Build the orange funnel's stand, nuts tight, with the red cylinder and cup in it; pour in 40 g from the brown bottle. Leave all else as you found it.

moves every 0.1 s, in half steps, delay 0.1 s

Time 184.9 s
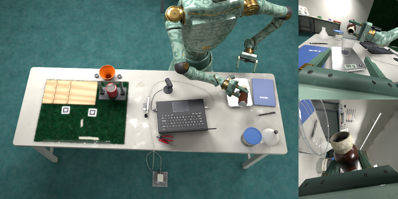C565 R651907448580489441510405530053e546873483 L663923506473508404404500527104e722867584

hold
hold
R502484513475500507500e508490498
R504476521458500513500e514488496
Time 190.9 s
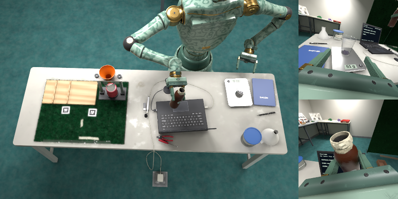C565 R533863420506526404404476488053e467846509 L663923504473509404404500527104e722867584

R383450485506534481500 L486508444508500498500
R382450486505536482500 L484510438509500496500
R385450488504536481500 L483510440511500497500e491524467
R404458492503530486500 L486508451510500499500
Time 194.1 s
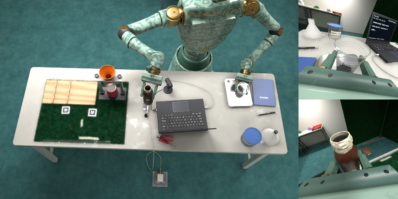C565 R491845416472534410404499530053e460838520 L652930466473520406404500527066e712886564

L500480500
L497458498
L476434489500510500500
L451420477500522500500e520464461
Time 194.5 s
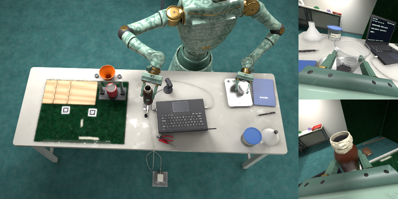C565 R491845416472534410404499530053e460838520 L650922465470520407405500530066e714882562

L433420469500530500500e513462443
L421424465500534500500e506466432
R499500502 L417426465500536500500e497464423
L414430465500536500500e492458415
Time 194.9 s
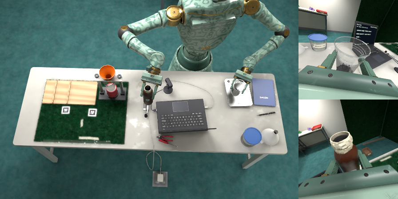C565 R491845416472534410404499530053e460838520 L635907458452520415413500549066e716876552

L414430465500534500500e485452409
L414432465500532500500e478446408
L412436464500530500500e469442409
L411436466500528500500
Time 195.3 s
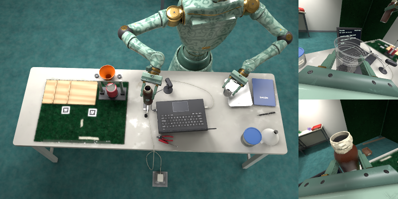C565 R491845416472534410404499530053e460838520 L616892450432520430428500570066e712866533

L410436468500526500500
L410438468500526500500
L413438467500524500500
L413438467500522500500
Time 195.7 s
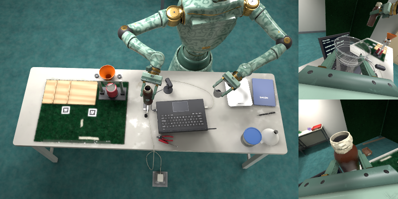C565 R491846416472534410404499530053e460838520 L594877442418519447446500584066e698850511

L411438466500520500500
L413440467501518498500
L413438467500516500500
L413436467500516500500
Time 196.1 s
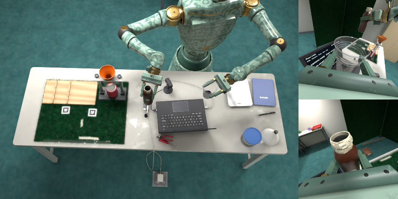C565 R491846416472534410404499530053e460838520 L576865436411520458457500590066e685841502

L414438465500514500500
L416438466500512500500
L431448472500510500500
L449460481499506502500
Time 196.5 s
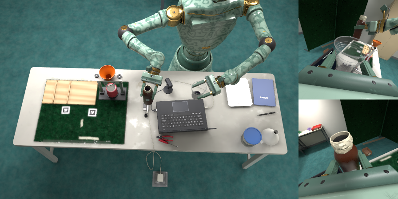C565 R491846416472534410404500530053e460838520 L556850429407520470469500595066e660831494

L475478488499502502500
hold
hold
hold
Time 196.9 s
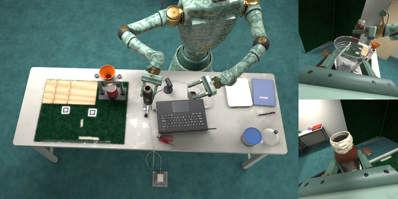C565 R491846416472534410404499529053e460838520 L552848427406520471470500595066e655830494

hold
hold
B500499500
B499496500
B498491499
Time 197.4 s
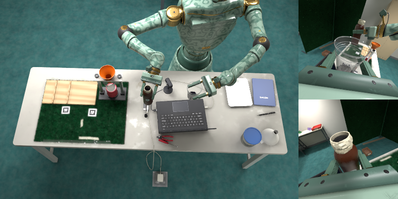C565 R491845416472534410404499530053e459838520 L552848427406520471470500595066e655830494

B497485498
B496481498
B495477497
B494472497
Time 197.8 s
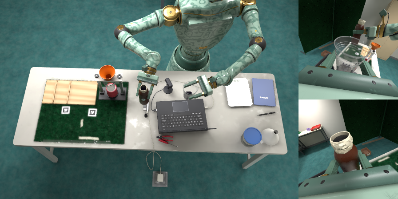C565 R483846417472534410405500530053e451838521 L544848427406520471470500596066e646830494

B494467497
B493464496
B492461495
B491458495
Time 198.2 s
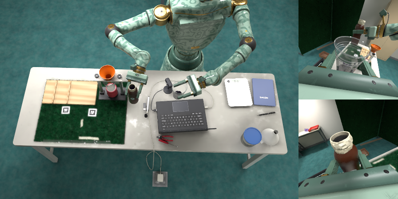C565 R468846418471534411405499531053e439838523 L529848428406520472471500596066e634830494

B491456496
B491453495
B490452495
B490452495
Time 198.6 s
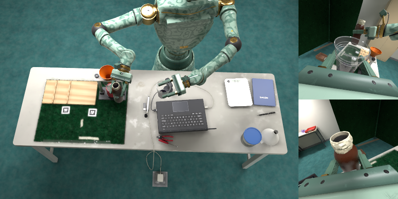C565 R446845421469534411405499532053e418838525 L508848430406520473473500596066e612830493

B490451494
B490451494
B490452495
B490453495
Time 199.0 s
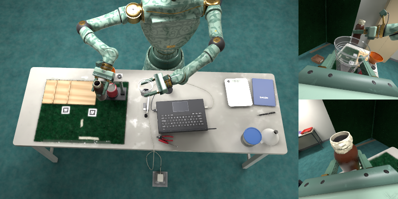C565 R418846424468534412406500534053e390838530 L480848432405520475475500597066e583830494

B491455495
L501498503 B491458495
B491460496
B493463496
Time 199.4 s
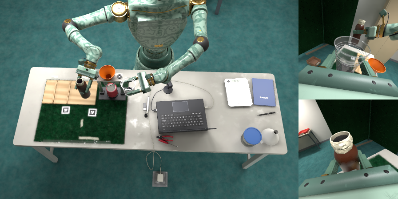C565 R396846427466534412407500536053e370838534 L458848434405520477476500597066e563830495

B493466496
B494470497
B495475498
B496480498
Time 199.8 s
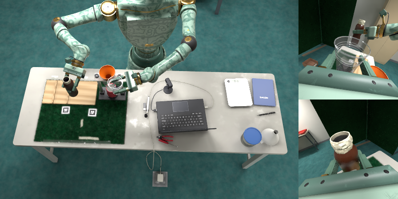C565 R379846430466534412407500536053e356838536 L441848436405520477477500597066e548830495

B497484498
B498489498
B498494499
hold
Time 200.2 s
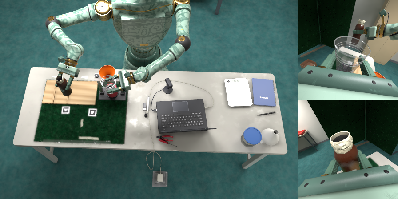C565 R372846431465534413407500537053e350838537 L434848437404520478478500597066e543830496

R503496502
hold
hold
hold
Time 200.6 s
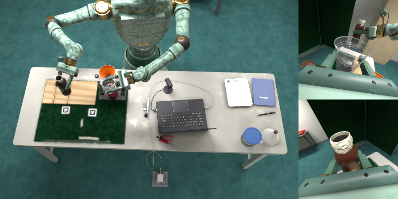C565 R372846431465534413407499537053e350838537 L434848437404520478477500597066e543830496

hold
hold
hold
hold
R500508500e501514498 L500508500e502518497
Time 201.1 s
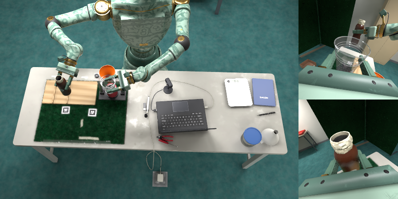C565 R372845431465534413407499537053e350838537 L434848437404520478478500597066e543830496

R501526498e500536496 L500526500e508542491
R501544498502500501500e499550493 L501544498502500501500e512560486
R501552498e497552496 L502552497e513566485
R500548500e497548498 L500548500e512562484
